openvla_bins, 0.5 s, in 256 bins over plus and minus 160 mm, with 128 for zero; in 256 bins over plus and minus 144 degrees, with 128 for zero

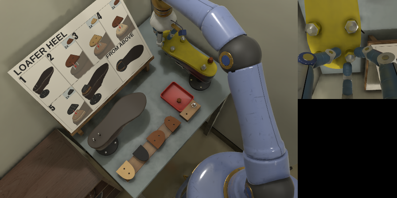R 54 -228 1029, 5 40 92, -97 23 -5, 27, tips 0 -21 146, 19 11 146, -18 11 147. Base. Camera 1008, -5 -40 -92

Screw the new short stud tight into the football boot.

126 131 125 128 128 128 49 128 128 128 128 128 128 128 128 128 128 128 128
